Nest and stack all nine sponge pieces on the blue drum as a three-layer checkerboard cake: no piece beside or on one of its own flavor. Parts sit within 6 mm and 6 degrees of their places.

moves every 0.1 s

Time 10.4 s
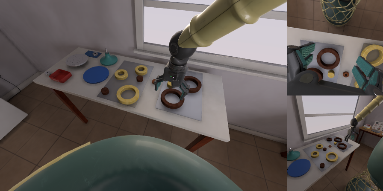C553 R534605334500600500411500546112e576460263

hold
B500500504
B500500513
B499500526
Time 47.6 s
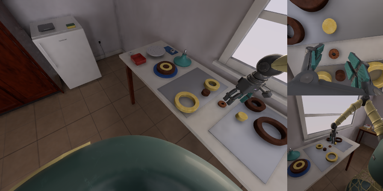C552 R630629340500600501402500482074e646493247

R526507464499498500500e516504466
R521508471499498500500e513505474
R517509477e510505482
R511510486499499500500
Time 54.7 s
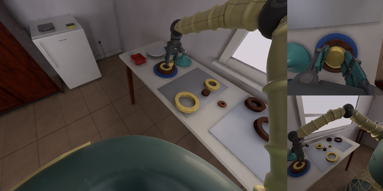C553 R552628428500600499402500478047e586522321

R483510521
R490511513e492517508
R494510506
R497507502
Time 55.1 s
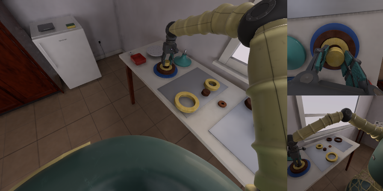C553 R547632433500600500402500478047e581530326

hold
R500500500
R501500499
hold
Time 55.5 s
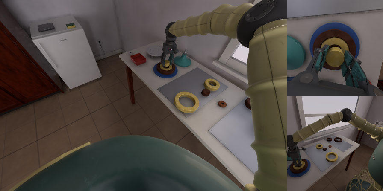C553 R548633433500600500402500478047e580530326

hold
R501504500
R501509500
R501510500
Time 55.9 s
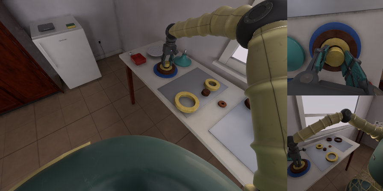C553 R548634433500600500402500478047e581531327

R500508500
hold
R500501499
hold
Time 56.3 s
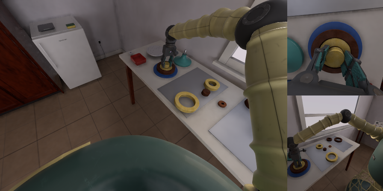C553 R548637433500600500402500478047e581532327

hold
R500500500500500500519
hold
hold
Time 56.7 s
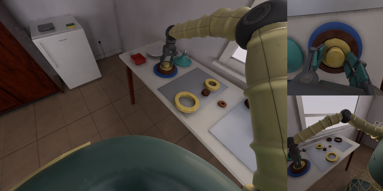C553 R548637433500600500402500478066e581532327

hold
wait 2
R500489500
R502479499500500500540
R514475490500500500540
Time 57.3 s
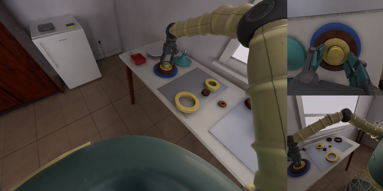C553 R549632433500600500402500478068e581529326

R528477480500500500540e527474482
R538483474500500501526
R542490470
R545495469
